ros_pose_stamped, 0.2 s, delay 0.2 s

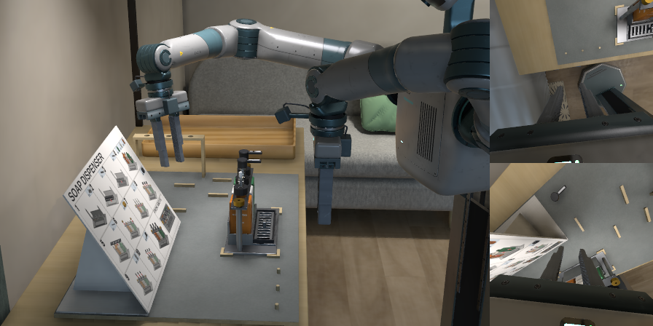R 646 -308 1015, -9 16 -98, -89 -45 1, 37. L 440 199 1068, 0 -1 -100, -35 -94 1, 40. Base. Camera 932 1351 1661, -26 -89 -37, -96 28 -1
right_pose: {position: {x: 0.6459, y: -0.3079, z: 1.0150}, orientation: {x: -0.848, y: 0.522, z: 0.083, w: 0.045}}
right_gripper: {position: 0.0367}
left_pose: {position: {x: 0.4398, y: 0.1990, z: 1.0682}, orientation: {x: 0.984, y: -0.178, z: 0.001, w: 0.003}}
left_gripper: {position: 0.0397}
base: {forward: 0.0000, left: 0.0000, turn_left: 0.000}

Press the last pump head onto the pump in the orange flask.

right_pose: {position: {x: 0.7288, y: -0.3758, z: 0.9706}, orientation: {x: -0.738, y: 0.661, z: 0.099, w: 0.090}}
right_gripper: {position: 0.0407}
left_pose: {position: {x: 0.4398, y: 0.1990, z: 1.0681}, orientation: {x: 0.984, y: -0.178, z: 0.000, w: 0.003}}
